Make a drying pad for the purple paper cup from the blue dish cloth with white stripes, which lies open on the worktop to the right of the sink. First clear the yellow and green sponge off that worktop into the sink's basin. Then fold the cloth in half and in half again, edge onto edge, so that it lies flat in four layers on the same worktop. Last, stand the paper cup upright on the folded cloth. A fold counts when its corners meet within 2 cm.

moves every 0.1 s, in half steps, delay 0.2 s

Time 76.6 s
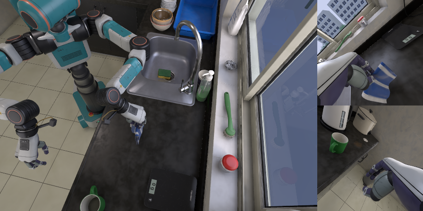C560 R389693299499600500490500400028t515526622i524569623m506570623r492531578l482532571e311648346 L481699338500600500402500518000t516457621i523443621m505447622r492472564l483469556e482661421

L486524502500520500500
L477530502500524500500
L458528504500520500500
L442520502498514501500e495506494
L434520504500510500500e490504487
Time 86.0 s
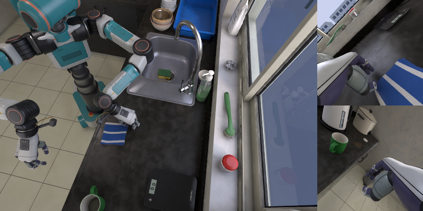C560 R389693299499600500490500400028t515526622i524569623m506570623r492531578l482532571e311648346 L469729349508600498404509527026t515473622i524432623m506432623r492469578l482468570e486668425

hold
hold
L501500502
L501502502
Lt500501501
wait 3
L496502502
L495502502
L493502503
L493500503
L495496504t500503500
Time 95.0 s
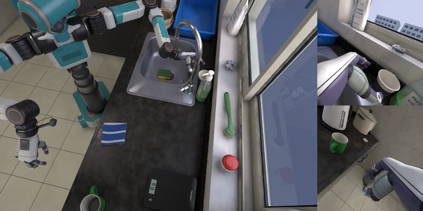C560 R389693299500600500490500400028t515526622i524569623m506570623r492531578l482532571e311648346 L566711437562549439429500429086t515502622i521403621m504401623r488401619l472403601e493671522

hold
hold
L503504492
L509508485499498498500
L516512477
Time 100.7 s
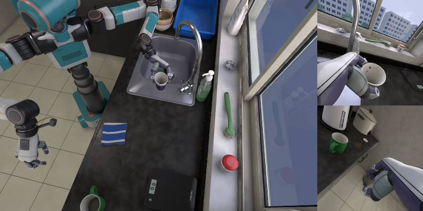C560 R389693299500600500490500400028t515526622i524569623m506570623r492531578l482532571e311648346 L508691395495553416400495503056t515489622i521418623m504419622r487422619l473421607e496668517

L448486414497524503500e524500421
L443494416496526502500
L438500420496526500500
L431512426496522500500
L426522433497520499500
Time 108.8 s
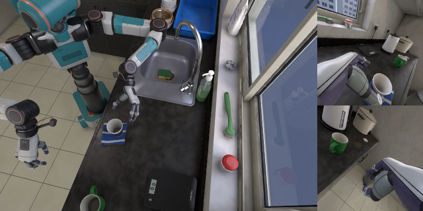C560 R389693299500600500490500400028t515526622i524569623m506570623r492531578l482532571e311648346 L464696355449557436421497561093t515508622i522398620m504397623r487396619l471400599e505671474

L509464509
L504482505
hold
hold
hold
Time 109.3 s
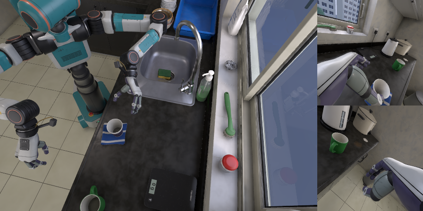C560 R389693299499600500490500400028t515526622i524569623m506570623r492531578l482532571e311648346 L466688358449558436421497561093t515508622i522398620m504397623r487396619l471400599e505667478

hold
hold
hold
hold
hold
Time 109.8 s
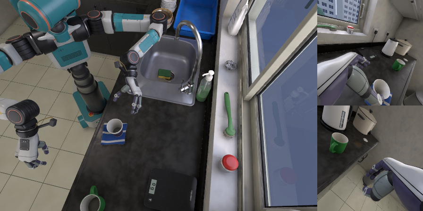C560 R389693299499600500490500400028t515526622i524569623m506570623r492531578l482532571e311648346 L466688358449558436421497561093t515508622i522398620m504397623r487396619l471400599e505667478

hold
hold
hold
hold
hold
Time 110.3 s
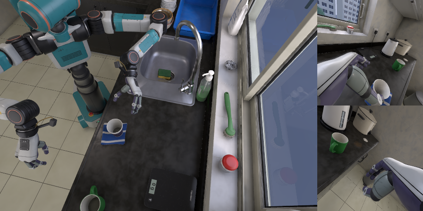C560 R389693299499600500490500400028t515526622i524569623m506570623r492531578l482532571e311648346 L466688358449558436421497561093t515508622i522398620m504397623r487396619l471400599e505667478

done
